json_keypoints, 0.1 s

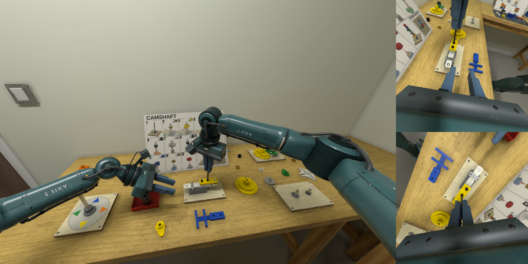R 511 -46 955, 2 0 -100, 56 83 1, 4. L 452 91 923, 11 -84 -53, -99 -14 0, 30. Base. Camera 120 -1 1315, 89 -1 -46, -1 -100 0
{"right": {"points": [507.8, -45.3, 1075.3, 503.9, -55.7, 955.2, 517.6, -35.5, 955.4]}, "left": {"points": [438.0, 191.7, 986.5, 427.2, 87.2, 923.3, 476.4, 94.0, 923.2]}, "base": [0.0, 0.0, 0.000]}

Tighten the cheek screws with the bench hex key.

{"right": {"points": [508.0, -45.3, 1070.3, 505.0, -54.1, 950.2, 516.5, -37.1, 950.4]}, "left": {"points": [438.3, 191.7, 986.3, 427.4, 87.2, 923.2, 476.7, 94.0, 923.1]}, "base": [0.0, 0.1, 0.000]}
